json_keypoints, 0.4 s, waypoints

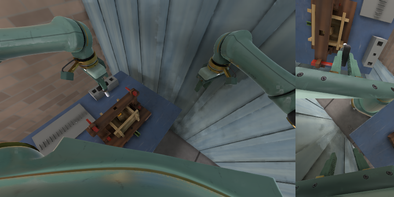R 473 -199 232, 0 0 -100, -57 82 0, 45. L 374 264 270, 1 0 -100, 50 86 1, 15. Base. Camera 118 12 612, 54 9 -84, 17 -99 0
{"right": {"points": [473.4, -199.0, 352.3, 491.6, -225.4, 232.2, 455.0, -172.2, 232.3]}, "left": {"points": [372.6, 263.6, 390.4, 382.8, 279.1, 270.5, 365.1, 248.5, 270.3]}, "base": [0.0, 0.0, 0.000]}

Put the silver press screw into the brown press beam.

{"right": {"points": [474.4, -198.7, 352.9, 492.3, -225.6, 232.9, 456.2, -172.0, 232.9]}, "left": {"points": [317.4, 208.8, 415.4, 324.2, 219.8, 295.3, 310.8, 197.2, 295.4]}, "base": [0.2, 0.1, -0.001]}
